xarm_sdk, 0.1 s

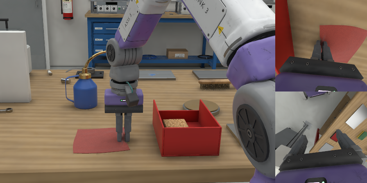R 428 25 1234, 0 0 -100, 0 100 0, 94. L 214 623 893, 0 1 -100, -71 70 0, 9. Camera -361 77 1273, 72 62 -31, 66 -75 2
right.set_servo_cartesian([428.4, 24.8, 1234.4, 180.0, 0.0, 180.0])
right.set_gripper_position(850)
left.set_servo_cartesian([214.4, 622.6, 893.3, 179.7, 0.3, -134.5])
left.set_gripper_position(84)

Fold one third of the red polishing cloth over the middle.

right.set_servo_cartesian([428.7, 25.3, 1234.3, 180.0, 0.0, 180.0])
left.set_servo_cartesian([214.7, 621.3, 890.3, 180.1, 0.2, -134.5])
left.set_gripper_position(0)
